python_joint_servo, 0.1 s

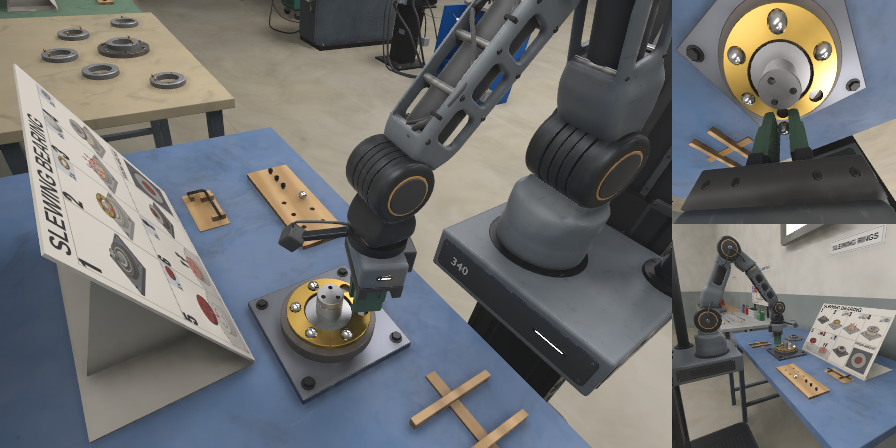R joints 7 15 131 0 35 18, 393 -42 68, 0 0 -100, -42 -91 1, 15. Torso joints 505. Base. Camera 652 214 482, -47 -61 -63, -83 55 8
arm.servo_j([0.124, 0.257, 2.278, -0.009, 0.610, 0.321])
arm.gripper.move(0.015)
torso.move(0.505)
base.move(0.000, 0.000, 0.000)

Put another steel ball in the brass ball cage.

arm.servo_j([0.127, 0.302, 2.283, 0.006, 0.557, 0.307])
arm.gripper.move(0.029)
